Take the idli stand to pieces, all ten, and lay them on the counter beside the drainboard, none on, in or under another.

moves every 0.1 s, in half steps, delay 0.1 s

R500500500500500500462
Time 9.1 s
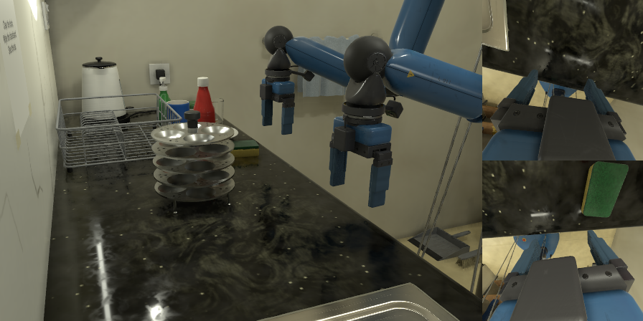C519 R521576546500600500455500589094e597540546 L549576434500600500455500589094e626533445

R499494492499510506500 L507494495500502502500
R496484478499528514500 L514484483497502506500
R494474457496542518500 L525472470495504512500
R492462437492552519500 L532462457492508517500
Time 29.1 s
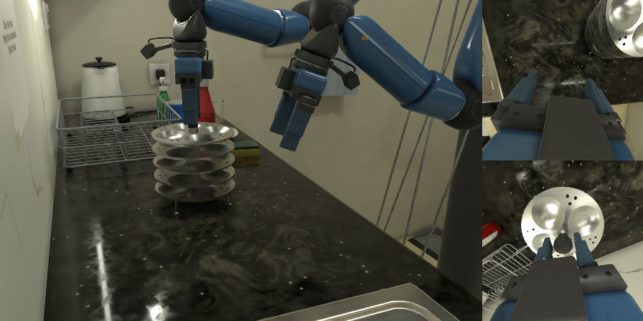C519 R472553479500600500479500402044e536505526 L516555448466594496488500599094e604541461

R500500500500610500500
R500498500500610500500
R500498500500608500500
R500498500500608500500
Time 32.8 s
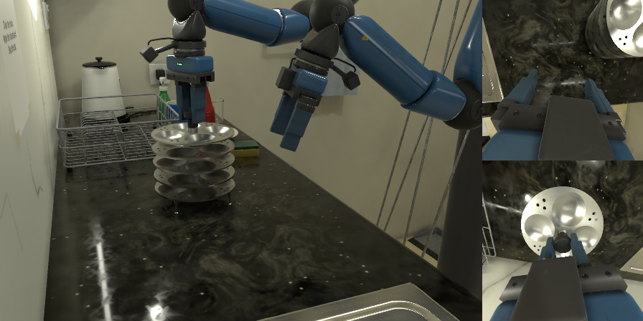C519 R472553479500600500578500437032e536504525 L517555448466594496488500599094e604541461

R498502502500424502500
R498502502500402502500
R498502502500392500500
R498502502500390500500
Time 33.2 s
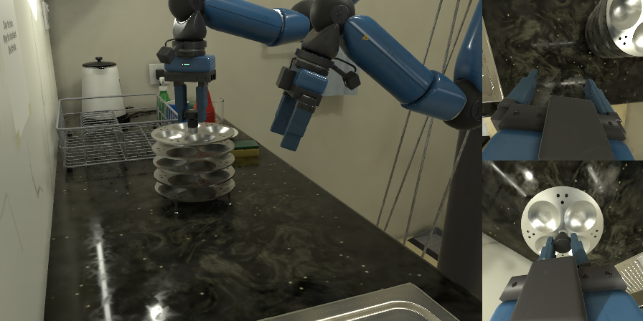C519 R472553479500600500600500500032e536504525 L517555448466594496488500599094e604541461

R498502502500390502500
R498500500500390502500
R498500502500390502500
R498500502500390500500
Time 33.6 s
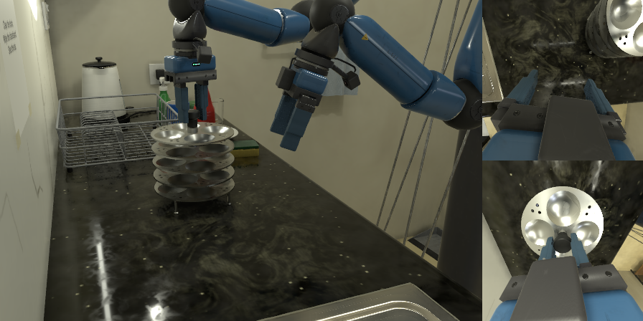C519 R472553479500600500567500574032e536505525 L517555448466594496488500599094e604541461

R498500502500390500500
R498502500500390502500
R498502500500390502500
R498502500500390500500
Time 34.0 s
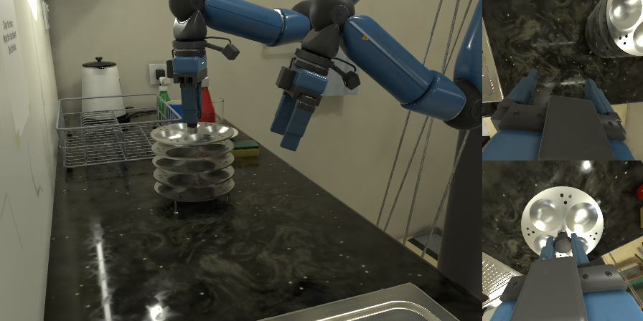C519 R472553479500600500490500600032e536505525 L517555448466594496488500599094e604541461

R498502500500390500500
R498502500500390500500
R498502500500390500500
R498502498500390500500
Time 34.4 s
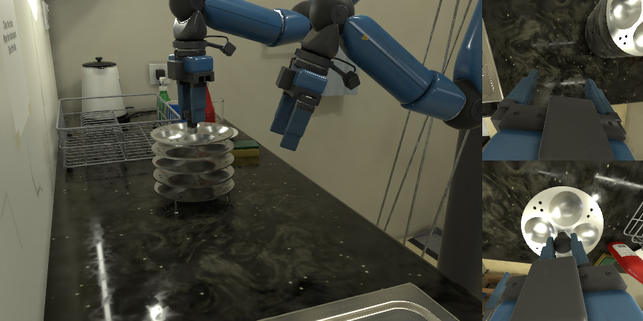C519 R472553480500600500420500560032e536505526 L517555448466594496488500599094e604541461

R500502498500390500500
R500502498500390500500
R500502498500390500500
R500502496500390500500
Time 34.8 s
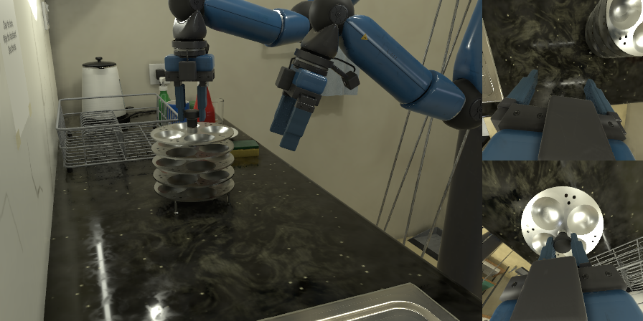C519 R472553480500600500402500481032e536505526 L516555448466594496488500599094e604541461

R500502496500390500500
R502502496500392498500
R502502498500392498500
R502502500500390500500
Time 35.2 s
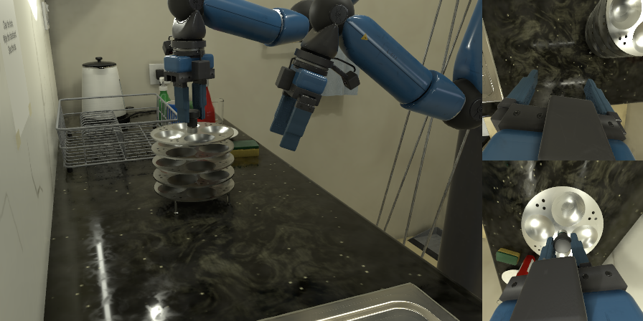C519 R471553479500600500448500415032e536505525 L516555448466594496488500599094e604541461

R502502500500390500500
R502502500500392500500
R502502500500406500500
R504502502500426500500
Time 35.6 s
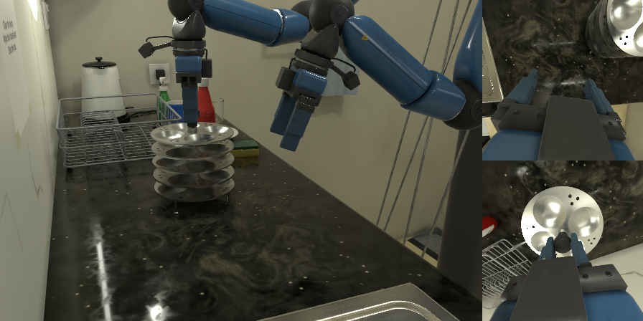C519 R471553479500600500524500403032e536505525 L516555448466594496488500599094e604541461

R504502502500456500500
R502502502502484498500
hold
hold
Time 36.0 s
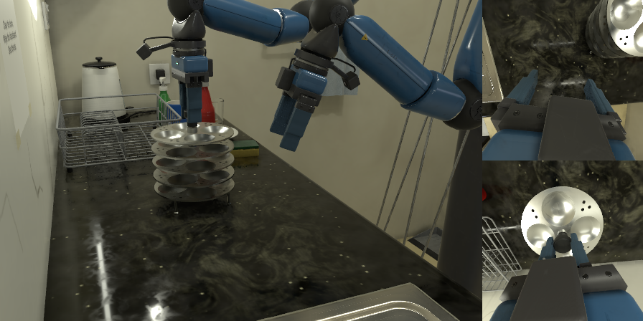C519 R471553479500600500543500410032e536504525 L516555448466594496488500599094e604541461

R502502502500500500514
R502502502500500500512
hold
hold
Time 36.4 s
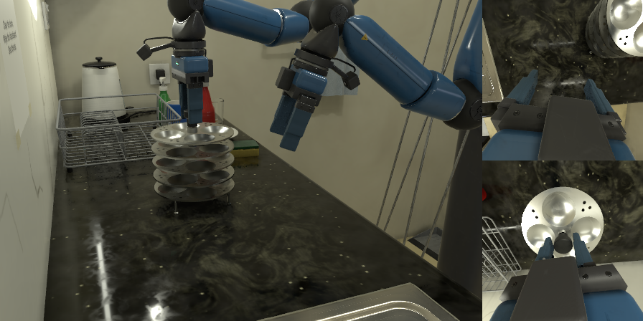C519 R471553479500600500543500410044e536505526 L516555448466594496488500599094e604541461

R502498500500504500500
R502498500500522500500
R502498500500548500500
R500498498500576500500
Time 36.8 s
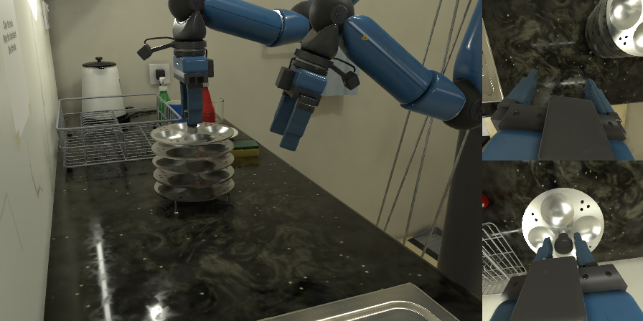C519 R472553479500600500526500403044e536505526 L516555448466594496488500599094e604541461

R500498498500596500500
R500498500500606500500
R500500500500608500500
R500500500500608500500
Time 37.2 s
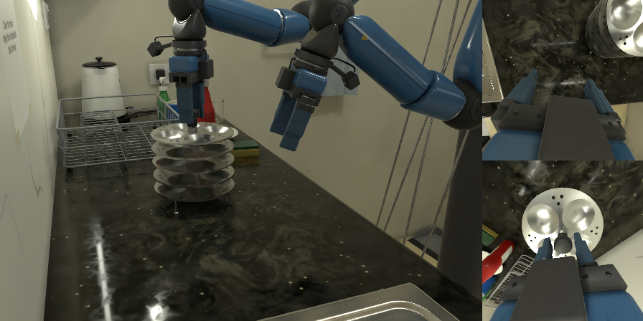C519 R472553479500600500450500413044e536505526 L516555448466594496488500599094e604541461

R500500500500610500500
R500500500500610500500
R500500500500608500500
R500500500500608500500
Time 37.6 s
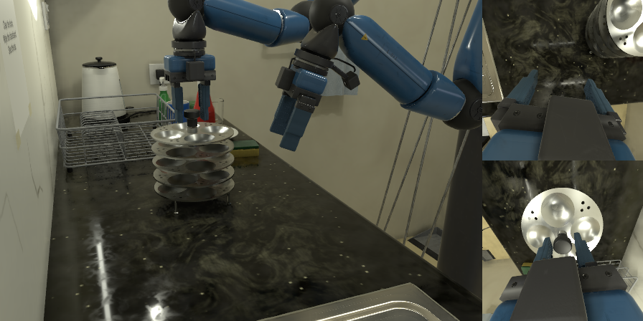C519 R471553479500600500402500479044e536505526 L516555448466594496488500599094e604541461

R500498500500608498500
R500498500500610498500
R502498500500610500500
R502500500500608500500
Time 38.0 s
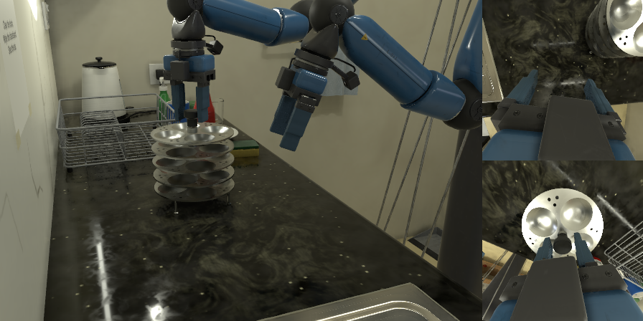C519 R471553479500600500419500558044e536505525 L516555448466594496488500599094e604541461

R502500500500608500500
R502500500500608500500
R502500500500608500500
R500498500500608500500
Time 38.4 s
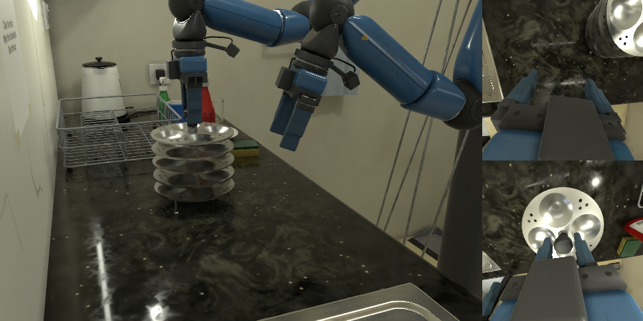C519 R472553479500600500488500599044e536505525 L516555448466594496488500599094e604541461

R500500500500610500500
R500500500500610500500
R502498500500608500500
R502498500500608500500
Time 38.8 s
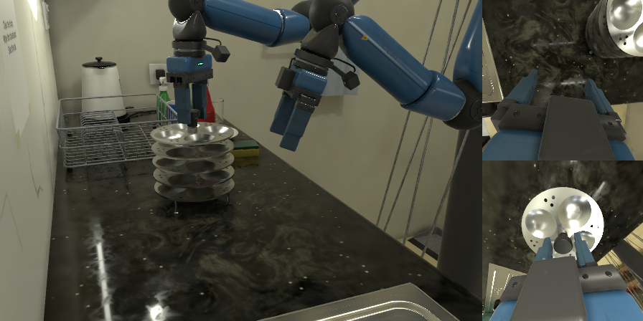C519 R472553479500600500566500575044e536505525 L516555448466594496488500599094e604541461

R502500500500608500500
R500500500500608500500
R500500500500610500500
R500498500500610500500
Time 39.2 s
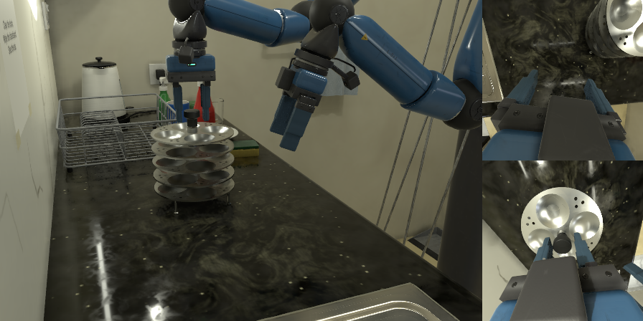C519 R472553479500600500600500502044e536505525 L516555448466594496488500599094e604541461

R500498500500606500500
R500498500500592502500
R500500502500572502500
R502500500500544500500
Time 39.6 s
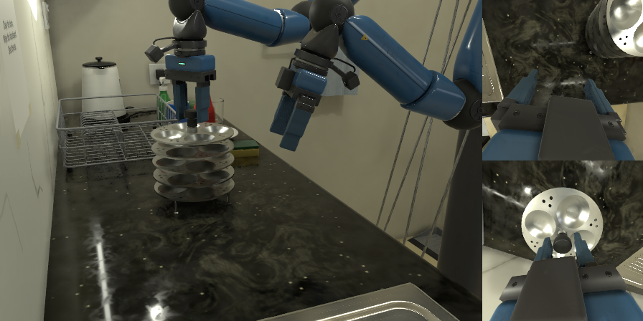C519 R472553479500600500578500437044e536505526 L516555448466594496488500599094e604541461

hold
R500500500500502500500
hold
R500498500500500500483
hold
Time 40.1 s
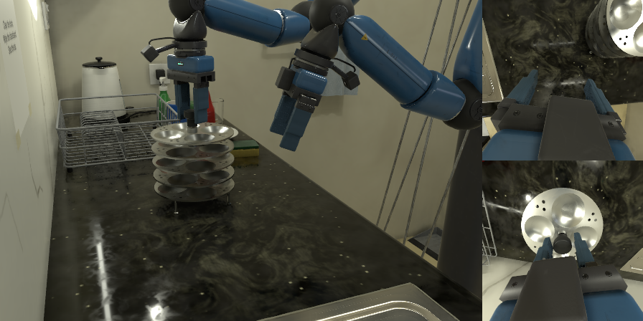C519 R472553479500600500573500432044e536505525 L516555448466594496488500599094e604541461

hold
hold
R502500500
hold
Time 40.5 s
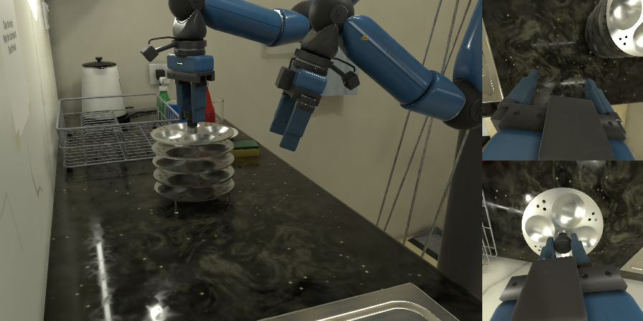C519 R472553479500600500573500432033e536505525 L516555448466594496488500599094e604541461

R502500500500498500493
R502500500500478500504
R500502500500452500500
R500502500500424500500
R502502500500402500500
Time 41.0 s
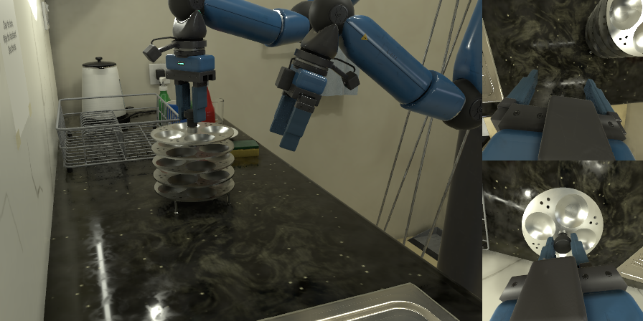C519 R472553479500600500588500453032e536505525 L516555448466594496488500599094e604541461

R502502500500394500500
R502502500500392500500
R502502500500390500500
R502500500500390500500
